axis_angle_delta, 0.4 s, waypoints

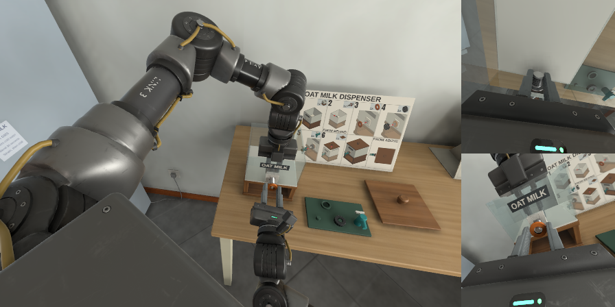R 480 168 133, 88 47 0, 47 -87 -18, 32. L 547 205 138, -7 -3 -100, 48 -88 0, 21. Base. Camera 115 50 655, 56 43 -71, 61 -79 0

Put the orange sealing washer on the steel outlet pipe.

right position: 1.0 0.5 0.1; gripper: 2.3
left position: -0.1 0.0 0.0; rotation: -0.48 0.68 0.55 0.1; gripper: 0.0
